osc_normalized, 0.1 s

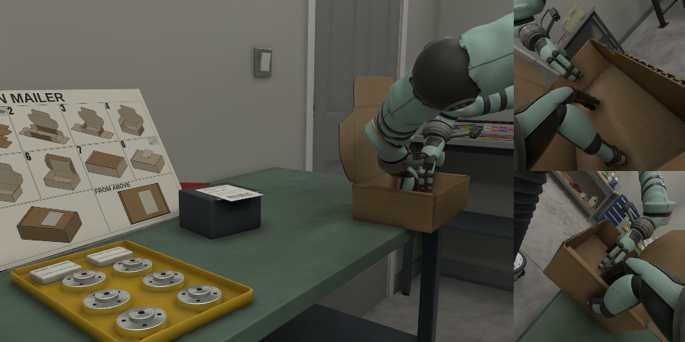R 500 -112 43, 0 6 -100, -6 100 6, 17, tips 12 28 103, 17 56 105, 3 57 105. L 488 39 13, 1 -2 -100, -15 99 -3, 81, tips 13 8 103, 18 -88 105, 3 -87 105. Base. Camera 68 985 276, 65 -74 -18, -75 -66 0

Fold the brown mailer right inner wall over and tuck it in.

[0.003, 0.000, 0.005, 0.086, 0.003, 0.000, 0.99, 0.004, 0.009, -0.006, 0.001, -0.011, -0.004, 0.000, -0.013, -0.008, 0.000, 0.000, 0.000, 0.000, 0.000, 0.000, -1.00, 0.002, -0.005, -0.006, 0.000, 0.000, 0.000, 0.000, 0.000, 0.000, 0.000, 0.000, 0.000]
